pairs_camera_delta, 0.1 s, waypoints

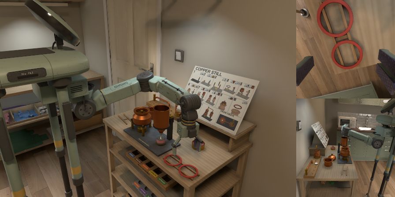R 176 245 1006, -1 92 38, 94 -13 33, 108. Base. Camera 715, 0 -93 -38

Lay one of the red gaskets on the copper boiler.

position x=+14 y=+54 z=-3 rotation rx=-0.3 ry=-1.9 rz=-1.3 | base forward=+0 left=+0 turn_left=+0.0
